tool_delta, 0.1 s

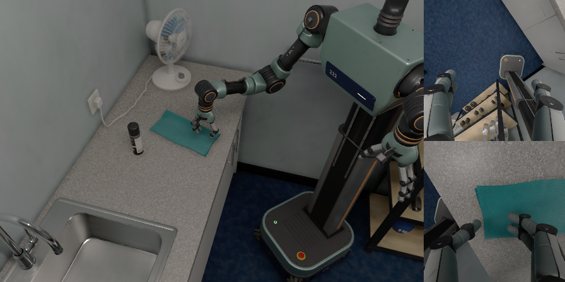R -14 1131 1065, -2 100 1, -85 -2 53, 45, tips 0 -32 145, 12 30 146, -12 30 146. L 472 768 573, 0 100 0, -49 0 87, 126, tips 0 75 145, 12 -74 147, -12 -74 147. Camera 1211, 1 74 67, 100 -1 0

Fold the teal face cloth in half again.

R501503516500500500501t500500500i500500500m500501500 L499500500500500500500
